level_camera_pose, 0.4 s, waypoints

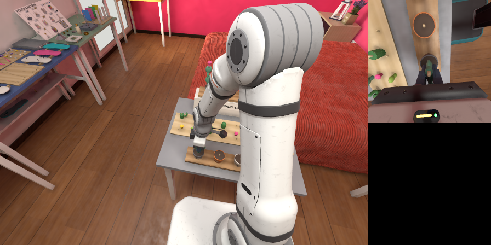R 71 660 394, -1 100 -2, -23 -2 -97, 14. Base. Camera 752, 0 77 64, 100 0 0
R518665348499600498477498403014 B500500500

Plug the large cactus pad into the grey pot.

R518667348499600498477498403008
